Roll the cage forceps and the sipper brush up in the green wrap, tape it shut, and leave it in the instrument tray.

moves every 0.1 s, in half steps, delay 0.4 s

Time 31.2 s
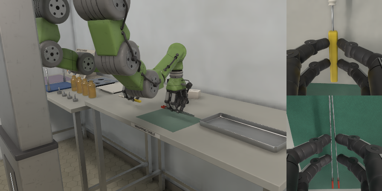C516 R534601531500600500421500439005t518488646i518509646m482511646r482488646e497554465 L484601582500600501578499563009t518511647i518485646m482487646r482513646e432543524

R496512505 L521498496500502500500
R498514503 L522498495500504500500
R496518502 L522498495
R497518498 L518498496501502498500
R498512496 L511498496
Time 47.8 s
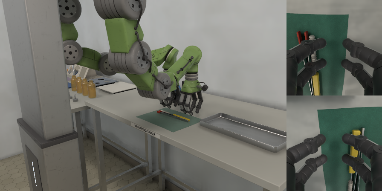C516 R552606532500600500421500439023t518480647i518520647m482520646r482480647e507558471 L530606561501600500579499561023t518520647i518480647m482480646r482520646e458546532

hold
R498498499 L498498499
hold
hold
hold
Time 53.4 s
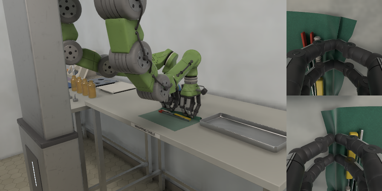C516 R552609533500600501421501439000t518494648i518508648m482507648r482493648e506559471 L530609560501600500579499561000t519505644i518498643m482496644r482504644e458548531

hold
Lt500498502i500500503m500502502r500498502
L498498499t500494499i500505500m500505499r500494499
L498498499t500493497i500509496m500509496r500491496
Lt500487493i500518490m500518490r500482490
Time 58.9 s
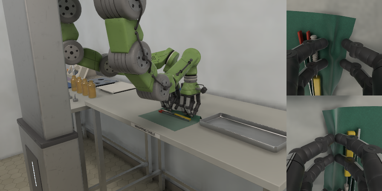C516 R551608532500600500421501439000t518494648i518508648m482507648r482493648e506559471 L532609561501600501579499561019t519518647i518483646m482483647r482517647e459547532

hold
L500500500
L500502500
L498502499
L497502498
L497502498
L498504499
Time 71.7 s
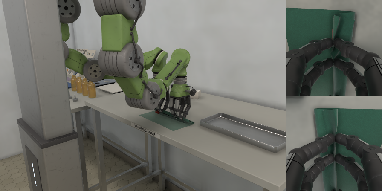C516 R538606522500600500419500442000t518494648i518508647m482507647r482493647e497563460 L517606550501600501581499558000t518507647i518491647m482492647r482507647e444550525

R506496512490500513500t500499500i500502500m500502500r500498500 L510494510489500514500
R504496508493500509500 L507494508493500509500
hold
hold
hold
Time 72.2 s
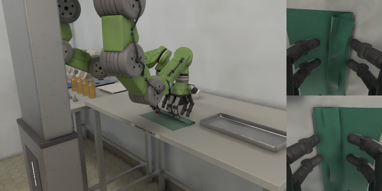C516 R539605523493600495419491442040t518472647i518528647m482528647r482472647e500560464 L519605551494600495581508558044t518530646i518470646m482470647r482530646e450547528

hold
hold
R498500499
hold
hold
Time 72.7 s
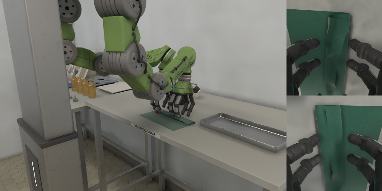C516 R539605524489599491419486443040t518472647i518528647m482528647r482472647e503558467 L519605552489599492580513558043t518530647i518470646m482470647r482530646e454545530

hold
R500502500504500495500t500503500i500497500m500497500r500503500 L497504498504500495500t500499500i500502500m500502500r500498500
R502506501507500491500t500503499i500496499m500496499r500504499 L498508499506500492500t500496499i500505499m500505499r500495499
R503508502509500489500t500508498i500489497m500489497r500511497 L500510497509500489500t500499500i500502500m500502500r500499500
R503506502509500489500t500502500i500498500m500498500r500502500 L501508498509500489500t500497499i500504499m500504499r500496499
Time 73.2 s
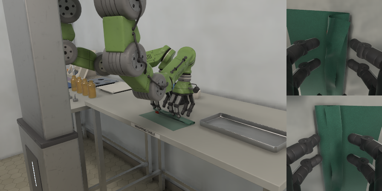C516 R539605524489599491419486443040t518472647i518528647m482528647r482472647e503558467 L520605552489599492580513558043t518530647i518470646m482470647r482530646e454545530

R503506502509500489500t500499501i500501501m500501501r500498501 L498510499509500489500t500501501i500499501m500499501r500501501
R502506501507500491500 L498510499507500491500
L498506499505500494500i500498501
Ri500501500m500501500r500499500 L500500500502500497500m500499500r500501500
R500500500503500500500m500501500 L500498500
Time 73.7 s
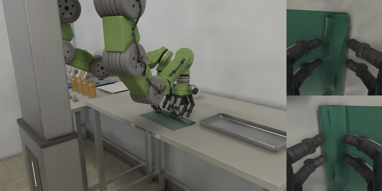C516 R540607525496600496419495442027t518478646i518521645m482521645r482479645e500561465 L520607552496600497581505558038t518527646i518473646m482473646r482527646e450549528

hold
hold
hold
hold
R497500498 L498500499
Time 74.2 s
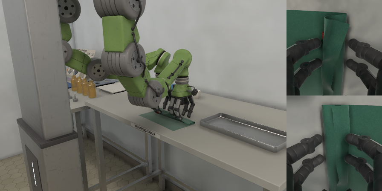C516 R541608525500600501419500442033t518475647i518525646m482525646r482475646e499563463 L520608553501600501581499558040t518528647i518472647m482472647r482528647e447551526

R497502498 L498502499
R498504499498500499500 L500504500
R498506499 L500504500
R498506499 L500504500
R498506499 L497504500
R498504499 L497504500
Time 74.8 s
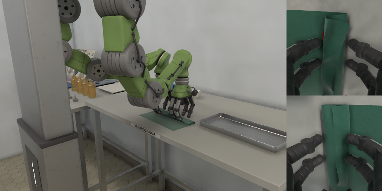C516 R541608525500600501419501442033t518475647i518525646m482525646r482475646e499563462 L520608553501600501581499558040t518528647i518472647m482472647r482528647e447551526

R497504498 L497504500
R497504498 L498504499
R498504499 L498504499
hold
R498500499
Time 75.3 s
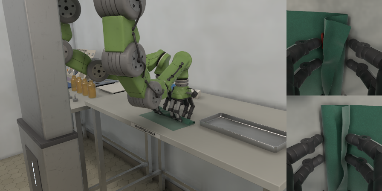C516 R540610525501600500419500442033t518475647i518525646m482525646r482475646e499564462 L520610553501600501581499558040t518528647i518472647m482472647r482528647e447551526

hold
hold
hold
hold
hold
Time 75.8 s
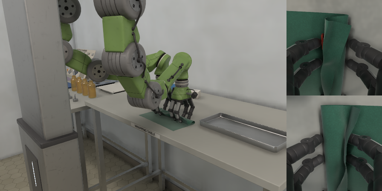C516 R540611525501600500419500442033t518475647i518525646m482525646r482475646e498564462 L520611553500600501581499558040t518528647i518472647m482472647r482528647e447551526

Rt500502500i500499500m500499500r500501500 Lt500498500i500501500m500501500r500499500
Rt500506500i500495500m500495500r500505500 L498498499t500494500i500505500m500505500r500495500
R498500499 L498496499
Rt500506500i500495500m500495500r500505500 Lt500494500i500505500m500505500r500495500
Rt500506500i500495500m500495500r500505500 Lt500494500i500505500m500505500r500495500
Rt500506500i500495500m500495500r500505500 Lt500494500i500505500m500505500r500495500
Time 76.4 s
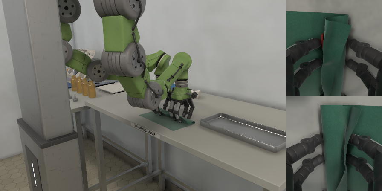C516 R540611525501600500419500442032t518476647i518524646m482525646r482475646e498564462 L520610553501600501581499558038t518527647i518472647m482472647r482528647e447551526

Rt500506499i500495500m500495500r500505500 Lt500493500i500501500m500505500r500495500
Rt500502499i500494500m500497500r500502500 Lt500498499m500500499r500495500
Rm500499500r500500499 Lt500495498i500504499m500503499r500498499
Rt500503499i500497499m500497499r500502499 Lt500491497i500511497m500510497r500493497
Rt500508498i500492497m500492498r500508498 Lt500489496i500515495m500514496r500489496
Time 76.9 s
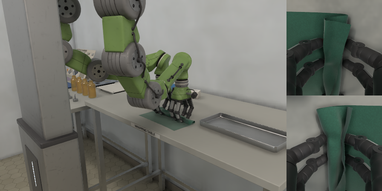C516 R540611525501600500419501442020t518483648i518519647m482520647r482482647e498564462 L520610553501600501581499558028t518521648i518477647m482478647r482521647e447551526

Rt500512496i500487495m500487496r500513496
Li500513496
Rm500489496
Rt500510496 Lt500490497
hold
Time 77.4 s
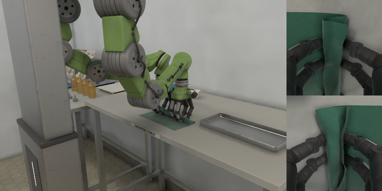C516 R540611525501600500419500442021t518482648i518519648m482520647r482482647e498564462 L520610553501600501581499558025t518518647i518478647m482479647r482518646e447551526

hold
hold
hold
hold
hold
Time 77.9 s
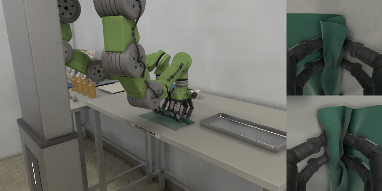C516 R540611525501600500419501442019t518484647i518518647m482518647r482483647e498564462 L520610553501600501581499558025t518519647i518478647m482479647r482518646e447551526

hold
hold
hold
hold
hold
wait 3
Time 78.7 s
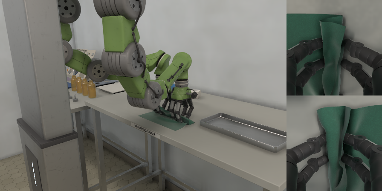C516 R540611525501600500419500442018t518484647i518518647m482518647r482483647e498564462 L520610553501600501581499558025t518519647i518478647m482479647r482518646e447551526

hold
hold
hold
hold
hold
hold
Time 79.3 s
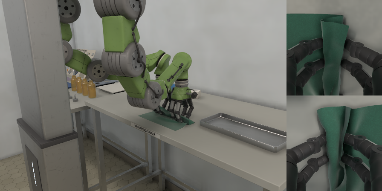C516 R540611525501600500419500442018t518484647i518518647m482518647r482483647e498564462 L520610553501600501581499558025t518519647i518478647m482479647r482518646e447551526

hold
hold
hold
hold
hold
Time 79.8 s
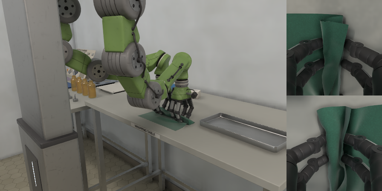C516 R540611525501600500419500442018t518484647i518518647m482518647r482483647e498564462 L520610553501600501581499558025t518519647i518478647m482479647r482518646e447551526

hold
hold
hold
hold
hold
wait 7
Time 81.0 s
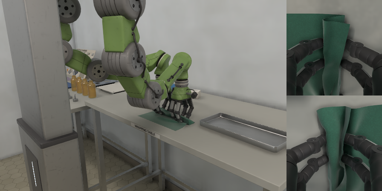C516 R540611525501600500419500442018t518484647i518518647m482518647r482483647e498564462 L520610553501600501581499558025t518519647i518478647m482479647r482518646e447551526

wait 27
R497498498506500492500 L497498498507500491500
R495496496514500483500 L495494496515500481500
R494494495519500476500t500509497i500489496m500491497r500510497 L494492495519500476500t500491497i500512497m500511497r500491497
R494494495520500475500t500508497r500509497 L494492495519500476500
R494494495519500476500 L494492495519500476500i500511497m500510497
R495494496519500476500m500492497 L494494495519500476500
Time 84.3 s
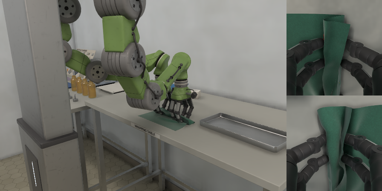C516 R540611525504600502419505442018t518484647i518518647m482518647r482483647e498564461 L520610553504600504581494558025t518519647i518478647m482479647r482518646e446552526

R495494496519500476500 L495496496519500476500r500492498
R495496496519500476500 L495496496519500476500
R494496495519500476500 L494496495519500476500
R494496495519500476500i500490497r500508497 L492494494519500476500
R494496495519500476500 L492494494519500476500
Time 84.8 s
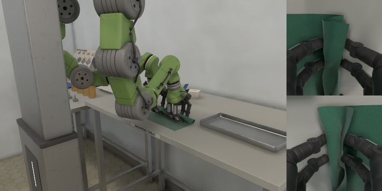C516 R540609525525595518422531445019t518484647i518519647m482518647r482483647e489569449 L519608552525595520577469555025t518519647i518478647m482479647r482518646e432557520

R494496495517498478500 L494496495517500478500
R495496496511498486500 L497498498511500486500
R497498498
Li500505499m500504499r500496499
Rt500501500i500498499r500502500 Lt500498500m500502500
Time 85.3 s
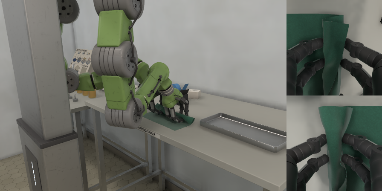C516 R539608524543584532431554452018t518484647i518519647m482518647r482483646e482570436 L519606552543584534569445548025t518519647i518478647m482479647r482518647e418560517

Ri500498500m500499500 Li500502500m500502500
Lt500498500r500498499
Rt500501500m500499500 Lt500497500i500502500m500502500r500498500
Ri500498500r500502500 Lr500498499
Rt500502500 Lt500497499i500502500m500502500r500497500
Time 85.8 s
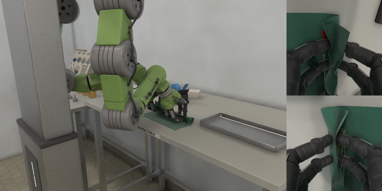C516 R539608524547581536434559453001t518492644i518509644m482510644r482490644e481570432 L519606552547581537566441546005t518511645i518489644m482489644r482511645e414560516

Rm500499501r500503500 Lt500497499i500502500m500502500
Ri500498499r500502499 Lt500497499i500503499m500502500
Rt500503499i500497499m500498500r500502499 Li500503499r500498499
Rr500502499 Lm500503499r500497499
Li500503499
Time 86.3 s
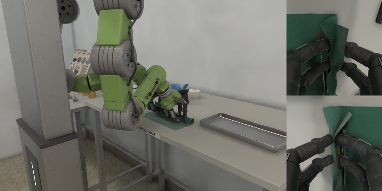C516 R539608524546581536434558453000t518492645i518508645m482509644r482492644e481570432 L519606552546581537566441546003t518509645i518490645m482491644r482508644e414560516

hold
Lt500498499
R497498498503500500500 L495498496500500497500
R494496495504500498500 L492498491501500496500
R489496491505500497500 L489500489504500495500t500498500
R487498490504500495500 L487500490504500495500
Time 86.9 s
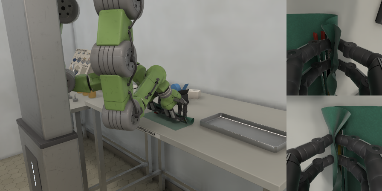C516 R539608524546581535434558453000t518492645i518508645m482509644r482492644e481570432 L519606552546581537566441546000t518507645i518491645m482491645r482508645e414560516

R489498491502500497500 L491498493
L495500496501500498500t500497499m500504499
L498500499i500504499r500496499
hold
hold
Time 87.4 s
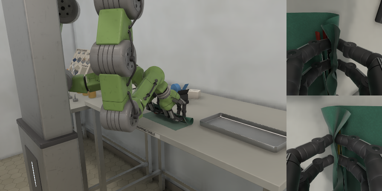C516 R537607523548579538435561455000t518492645i518508645m482509644r482492644e479570428 L517606550549578538564438545000t518507645i518491645m482491645r482508645e410560516

hold
hold
R498494496501500498500 L494494498
R495488493t500499500i500501500m500502500r500498500 L490490497t500501500i500500499m500500499r500500499
R491490493499500502500t500493501i500507501m500507501r500492501 L489492494499500502500t500508501i500494501m500494501r500507501
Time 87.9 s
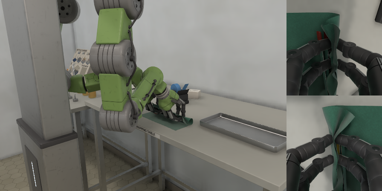C516 R537607523548579538435562455000t518492645i518508645m482509644r482492644e479570428 L517606550549578538564438545000t518507645i518491645m482491645r482508645e409560516

R488494493496500505500t500489501i500511501m500510502r500489502 L489496491496498505500t500512501i500490501m500490501r500511501
R487498490492500507500i500509501 L489498491493498509500i500491502m500490502r500510502
R487498490490498510500t500495501i500506501 L489498491490500513500m500494501
R487498490488498516500 L489498489489500514500t500502500
R487496490486498517500 L486498486486498514500i500499500
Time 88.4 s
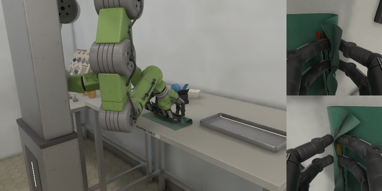C516 R536606522549579538435562455003t518490645i518510645m482511645r482490645e479569427 L515605549549578538564438545003t518509646i518490645m482490645r482509645e408560516

R489496489486500517500 L487498487485498516500
R489496489485500519500 L489498489485498519500
R490498490485498519500 L489498489485498519500
R489498491482498519500 L489496491485498519500
R489498491482500519500 L489496491484500520500
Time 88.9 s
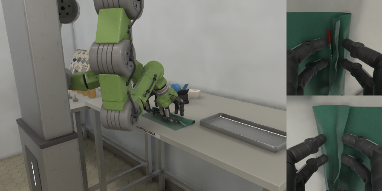C516 R533605519540586531430551449022t518481647i518519646m482519646r482482646e480569430 L512605547540586531569449551022t518519646i518481647m482481646r482519647e411558516

R489498491481500521500 L491496493483500522500
R492498491481498524500 L491494493481498524500
R492494491480498525500 L491494493480498525500
R492494491479498527500 L492494494479498527500
R492494494480500525500 L492496494480500525500
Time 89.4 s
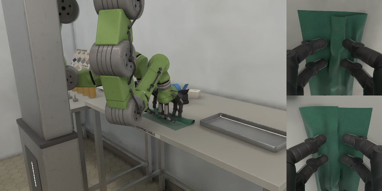C516 R530605516525595519424531443022t518481647i518519646m482519646r482481646e483569438 L509605544525595520576468557022t518519646i518481647m482481646r482519647e418556517

R492496497488500516500 L495496496486500517500
hold
hold
hold
hold
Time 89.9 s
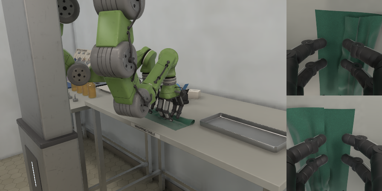C516 R527604514503600503421504439022t518481647i518519646m482519646r482481646e489565449 L506604542504600503579495561022t518519646i518481647m482481646r482519647e430552520

hold
hold
L500500500
hold
hold
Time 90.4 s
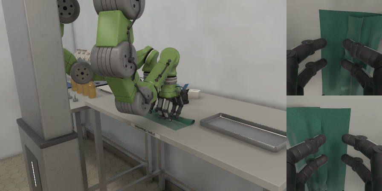C516 R526604514501600501421501439022t518481647i518519646m482519646r482481646e489565450 L506604542501600500579499561022t518519646i518481647m482481646r482519647e432552520

R497506498t500502500i500498500m500499500r500501500 L497506498t500498500i500502500m500501500r500499500
R496512499499500502500t500504499i500495499m500495499r500505499 L494512498t500497499i500505498m500505498r500494498
R494516498t500501500i500498500m500499500r500501500 L492516497t500499500i500501500m500501500r500499500
R493514499 L492516497
R493516499 L494516498
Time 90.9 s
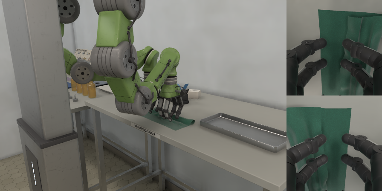C516 R527604514501600501421501439022t518481647i518519646m482519646r482481646e489565450 L506604542501600500579499561022t518519646i518481647m482481646r482519647e432552520

R494514498 L494516498
R495510496
hold
hold
L497500500
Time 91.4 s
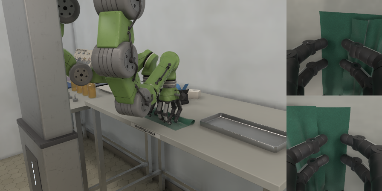C516 R525609514500600500421500439018t518483647i518517646m482517646r482483646e489566449 L505608541500600500579499561019t518518646i518483646m482483646r482517647e431553520

Le498492499
R498500499 L498500499
L500500497
R498502499 L500502497
R500502500 L500502500
R500504500 L498502499
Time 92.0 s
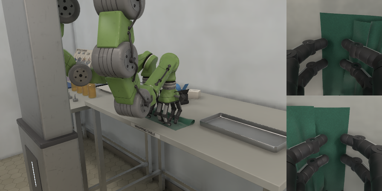C516 R525609513500600500421500439018t518483647i518517646m482517646r482483646e489566448 L504609542500600500579499561019t518518646i518482647m482482646r482517647e430553520

L498502499
R498502499 L498502499
L498502499
R500502500 L498504499
R500502500
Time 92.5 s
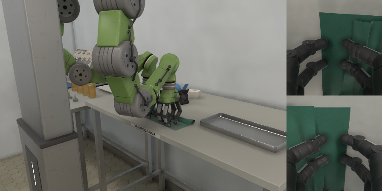C516 R525610514500600500421500439018t518483647i518517646m482517646r482483646e489566448 L504610541500600501579499561019t518518646i518482647m482482646r482517647e430553520

R498500499 L498500499
R498498499
hold
hold
hold
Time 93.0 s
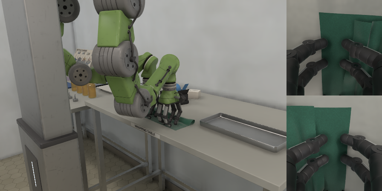C516 R525611514500600500421500439018t518483647i518517646m482517646r482483646e489566448 L504611541501600500579499561019t518518646i518482647m482482646r482517647e430553520

hold
hold
R498500499 Lr500501500
hold
R498502499
hold
R498498499
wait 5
R498500499t500503500i500498500m500499500r500501500 Lt500498500i500502500m500502500r500499500
Rt500505500i500496500m500496500r500504500 Lt500495500i500505500m500504500r500496500
Rt500505500 L498502499m500504500
R498502499t500505500i500495500m500496500r500504500 Lt500495500i500505500m500504500r500496500
Rt500505500i500495500m500496500r500504500 Lt500495500i500505500m500504500r500496500
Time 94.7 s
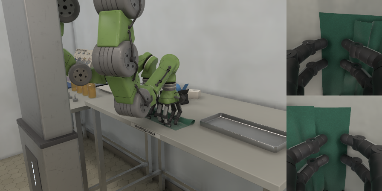C516 R525611514500600500421500439018t518483647i518517646m482517646r482483646e489566448 L504611541500600500579499561019t518518646i518482646m482483646r482518646e430553520

Rt500505500m500496500r500504500 Li500504500m500504500r500496500
Rt500505500i500495500m500496500r500504500 Lt500495500i500505500m500504500r500496500
Rt500505500i500495500m500496500r500504500 Lt500495500i500505500m500505500r500495500
Rt500505500m500496500r500504500 L498502499t500494499i500506499
Rt500506499i500494499m500496500r500504500 Lt500499499i500501499m500505500r500495500
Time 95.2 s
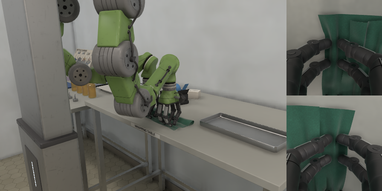C516 R525611514500600500421500439004t518491647i518511646m482512646r482488646e489566448 L504611541501600501579499561006t518511647i518489647m482488646r482512646e430553520

Rt500501499i500499499m500495500r500505500 Lm500505500r500495500
Rm500495500r500505500 Lm500505500r500494500
Rm500494499r500506499 Lm500502499r500493499
Rt500505498i500494498m500494497r500506497 Lt500494498i500509497m500509496r500491496
Rt500511495i500486494m500485492r500515492 Lt500488494i500518492m500518490r500483490
R500500500498500499500t500516492i500478489m500478487r500523487 L497498500t500483491i500525487m500526485r500475485
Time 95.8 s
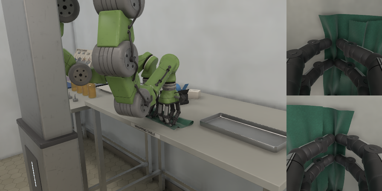C516 R525611514500600500421500439000t518494648i518509648m482508647r482492647e489566449 L505610541501600501579499561006t518510647i518488647m482493647r482508647e431553520

R502494501t500518491i500475487m500475486r500525486 L499492502
R502488501 L500486503t500485493r500477487
R502484501i500476487 L500484500
R501484498m500479488 L500484500
R503486500m500478488 L501486498
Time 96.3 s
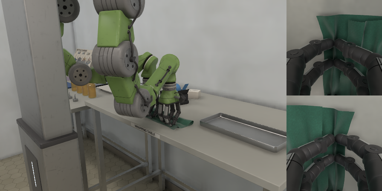C516 R525611514500600500421500439000t518494647i518509647m482507647r482493647e489566449 L504610541501600500579499561000t518507646i518492646m482495646r482505646e430553520

L500490500
R500496500
hold
Ri500479489m500479488r500521488
hold
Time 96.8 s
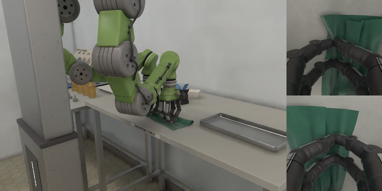C516 R526607514501600500421500439000t518497646i518506646m482504646r482496646e489565450 L505607542501600500579499561000t518506646i518492646m482495646r482504646e431552520

hold
Rt500514492
hold
hold
Rt500515492m500478488
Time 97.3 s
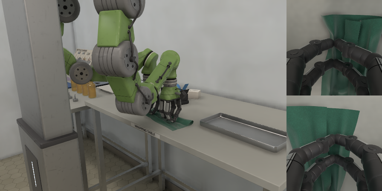C516 R526607514500600500421500439000t518497646i518506646m482504646r482496646e490565450 L505607542500600500579499561000t518506646i518492646m482495646r482504646e431552520

hold
hold
Rt500514492m500479488
hold
hold
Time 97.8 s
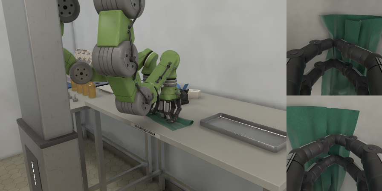C516 R526607514500600500421500439000t518497646i518506646m482504646r482496646e490565450 L505607542500600500579499561000t518506646i518492646m482495646r482504646e431552520

Rm500478488
hold
hold
hold
hold
